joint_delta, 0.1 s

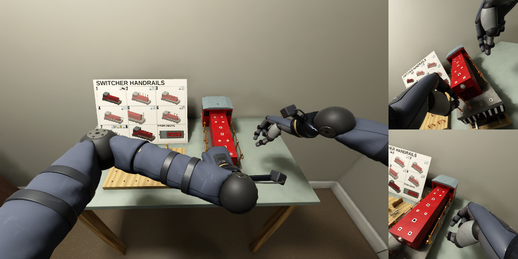R joints 71 71 -71 117 -110 50 -122, 535 -231 977, 4 42 -90, 100 0 5, 4, tips 15 32 125, 16 60 125, 6 43 74, -10 40 66, -21 39 59. L joints 80 0 -95 113 25 -114 110, 454 -87 940, 34 0 -94, -93 -13 -34, 0, tips 15 -38 124, 17 -53 126, 7 -44 67, -10 -42 59, -22 -41 54. Torso joints 654. Base. Camera 135 -2 1374, 76 -2 -65, -2 -100 0

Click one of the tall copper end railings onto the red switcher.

Rt500500499i500500500m500500499r500500500l500500500 L497500497498497502501500t500495498i501504498m500500500r500500500l500500500 B500500500
